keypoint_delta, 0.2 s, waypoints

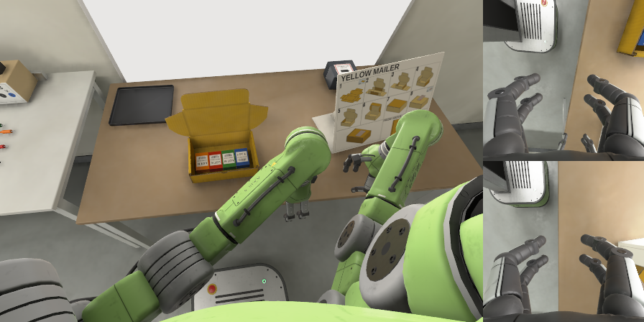R 362 678 322, -17 99 -2, -14 0 99, 53, tips 18 -34 147, 18 35 146, -18 35 146, -18 -35 147. L 131 625 234, 4 100 0, -18 1 98, 72, tips 19 44 146, 18 -44 146, -18 -44 146, -18 44 146. Base. Camera 1536, 0 87 50, 100 0 0

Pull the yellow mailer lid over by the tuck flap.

R500500500499500505500500496t500499500i500500500m500500500r500500500 L500497500t500500500i500500500m500500500r500501500 B500500500
